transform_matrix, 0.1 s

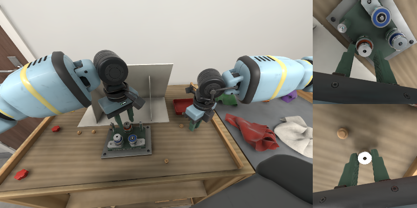R 426 -277 903, 0 0 -100, 26 -97 0, 23. L 495 -11 963, 0 0 -100, -38 93 0, 34. Base. Camera 204 -28 1288, 71 -25 -66, -33 -94 0
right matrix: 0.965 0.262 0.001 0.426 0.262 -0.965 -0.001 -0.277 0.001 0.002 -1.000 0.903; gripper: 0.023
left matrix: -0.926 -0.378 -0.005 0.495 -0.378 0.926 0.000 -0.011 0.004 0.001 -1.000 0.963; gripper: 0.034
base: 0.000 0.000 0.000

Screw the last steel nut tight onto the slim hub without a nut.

right matrix: 0.907 0.421 0.002 0.428 0.421 -0.907 -0.002 -0.256 0.001 0.003 -1.000 0.934; gripper: 0.001
left matrix: -0.854 -0.520 -0.026 0.495 -0.520 0.854 -0.018 0.005 0.032 -0.001 -0.999 0.985
